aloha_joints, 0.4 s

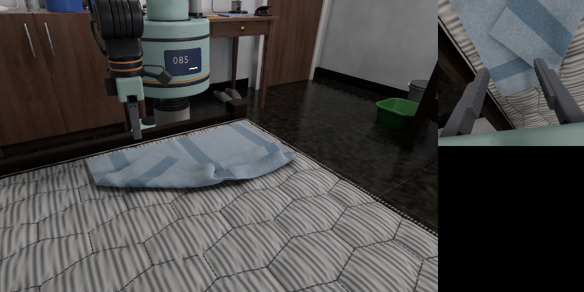R joints 46 59 21 96 -35 32 -83, 520 -288 641, 0 0 -100, 98 -19 0, 56. Torso joints 29. Camera 1078 -413 914, -74 46 -50, 52 86 2
[0.800, 1.031, 0.369, 1.672, -0.618, 0.559, -1.442, 0.70, 0.029]

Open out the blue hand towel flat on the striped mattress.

[0.737, 1.092, 0.318, 1.638, -0.598, 0.512, -1.328, 0.63, 0.029]
